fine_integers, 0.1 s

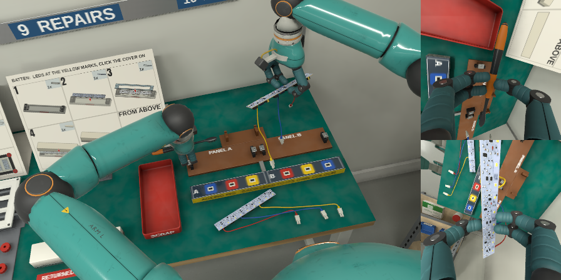R 572 -54 270, 0 -1 -100, 89 45 0, 18, tips 0 -21 129, 12 15 130, -12 12 131. L 581 220 121, 44 5 -90, 88 19 44, 6, tips 0 12 129, 12 -9 130, -12 -13 128. Base. Camera -82 176 910, 65 -3 -76, -17 -98 -10
57158,-5445,27031,16421,26744,-85,1756,0,-2106,12908,1152,1527,13031,-1152,1192,13122,58106,22047,12122,17582,21562,4617,620,0,1244,12930,1152,-876,13022,-1152,-1296,12809,0,0,0

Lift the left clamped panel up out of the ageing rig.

57170,-5398,27433,16415,26750,-96,256,0,-1780,12795,1152,1367,12929,-1152,629,12855,58116,22035,12197,17577,21558,4622,0,0,161,12327,1152,433,12294,-1152,-567,12394,-1,0,0
